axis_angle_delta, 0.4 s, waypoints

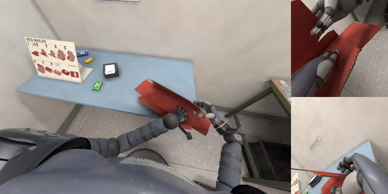R 455 -196 914, 12 99 -7, 97 -10 23, 44, tips 15 17 124, 21 76 126, 4 76 125, -12 77 122, -27 79 109. L 405 -121 782, 9 2 -100, -84 54 -7, 30, tips 55 -104 74, 27 -143 96, 4 -154 102, -18 -145 97, -40 -123 85. Base. Camera 118 19 1406, 56 14 -82, 24 -97 0

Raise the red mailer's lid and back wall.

right position: 0.1 -0.1 -0.1; rotation: 0.26 0.96 0.13 0.3; gripper: 4.4; thumb: 0.0 0.0 0.0; index: 0.0 -0.1 0.0; middle: 0.0 0.0 0.0; ring: 0.0 -0.2 0.0; little: 0.0 0.0 0.0
left position: -0.3 0.2 -1.2; rotation: 0.54 0.84 -0.10 4.1; gripper: 1.5; thumb: 0.0 0.0 0.0; index: 0.0 0.0 0.0; middle: 0.4 2.0 1.7; ring: 0.0 0.0 0.0; little: 0.0 0.0 0.0
